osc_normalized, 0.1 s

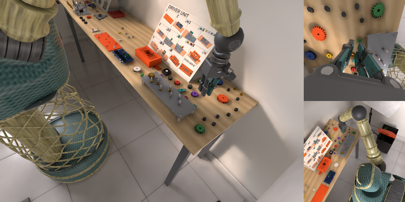R 620 -556 116, 1 -1 -100, -93 37 -1, 14. Base. Camera 128 -789 568, 42 50 -75, 81 -58 7

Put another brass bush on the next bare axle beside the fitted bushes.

[-0.123, 0.075, 0.037, 0.000, 0.000, 0.000, 1.00, 0.000, 0.000, 0.000]
